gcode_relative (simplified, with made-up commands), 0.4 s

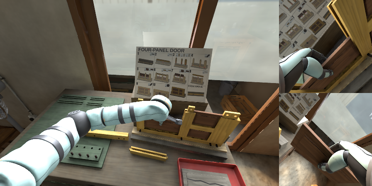R 454 -480 1208, 0 0 -100, 100 0 0, 9, tips 13 26 105, 21 47 106, 5 48 105. L 502 18 974, -3 -1 -100, -100 0 3, 9, tips 13 -27 105, 20 -48 105, 5 -48 105. Base. Head 14 36. Camera 108 19 1459, 75 20 -63, 25 -97 -2

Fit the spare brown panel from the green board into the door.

T1 G91 G1 X0.0 Y0.0 Z0.0 A0.0 B0.0 C0.0 S0.0
T2 G91 G1 X0.0 Y0.0 Z-17.9 A0.0 B0.0 C0.0 S0.0
